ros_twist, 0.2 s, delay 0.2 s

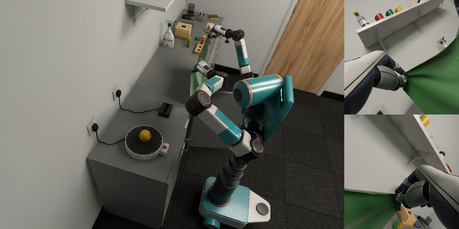R 422 -710 1215, 61 -21 -76, 72 -25 65, 0, tips 16 42 123, 23 52 120, 6 49 123, -8 29 64, -17 31 56. L 426 -286 1193, 56 -38 -74, -61 42 -67, 0, tips 18 -52 121, 22 -62 123, 5 -43 121, -12 -48 119, -28 -50 106. Camera 303 941 2086, 13 -66 -74, -95 -28 9

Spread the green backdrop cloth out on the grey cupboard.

right_twist: {linear: {x: 0.130, y: 0.003, z: -0.109}, angular: {x: -0.03, y: -0.01, z: -0.11}}
right_gripper: {position: 0.000}
right_thumb: {thumb_x: 0.000, thumb_y: 0.000, thumb_z: 0.000}
right_index: {index_x: 0.000, index_y: 0.000, index_z: 0.000}
right_middle: {middle_x: 0.000, middle_y: 0.000, middle_z: 0.000}
right_ring: {ring_x: 0.000, ring_y: 0.000, ring_z: 0.000}
right_little: {little_x: 0.000, little_y: 0.000, little_z: 0.000}
left_twist: {linear: {x: 0.129, y: 0.003, z: -0.108}, angular: {x: 0.03, y: 0.03, z: 0.00}}
left_gripper: {position: 0.000}
left_thumb: {thumb_x: 0.000, thumb_y: 0.000, thumb_z: 0.000}
left_index: {index_x: 0.000, index_y: 0.000, index_z: 0.000}
left_middle: {middle_x: 0.000, middle_y: 0.000, middle_z: 0.000}
left_ring: {ring_x: 0.000, ring_y: 0.000, ring_z: 0.000}
left_little: {little_x: 0.000, little_y: 0.000, little_z: 0.000}
